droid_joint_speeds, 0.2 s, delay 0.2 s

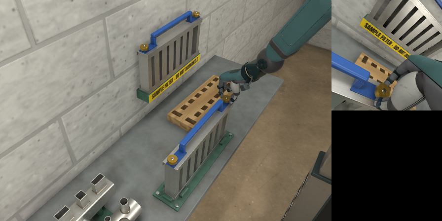R joints 107 30 125 -12 0, -70 -481 198, 0 0 -100, -29 -96 0, 14, tips 15 27 124, 15 67 125, 6 44 70. Torso joints 803. Base. Camera 695 -213 844, -61 -42 -67, -58 82 0

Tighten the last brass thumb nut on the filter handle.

[0.00, 0.00, 0.00, 0.00, 0.00, 0.87, -0.056, 0.027, 0.000, 0.052, -0.026, -0.001, 0.000, 0.000, 0.000, 0.000, 0.000, 0.000, 0.00]
